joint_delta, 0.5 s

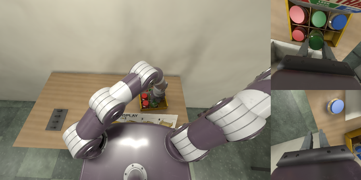R joints 57 29 32 119 -11 0 -37, 207 -413 160, 0 0 -100, 16 99 0, 24. L joints -46 55 19 78 0 28 -127, 376 -139 127, 0 0 -100, 11 -99 0, 45. Torso joints 846. Base. Camera 9 -1 906, 51 2 -86, 3 -100 0

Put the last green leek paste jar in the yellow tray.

L500515504492500488500494 B500500500
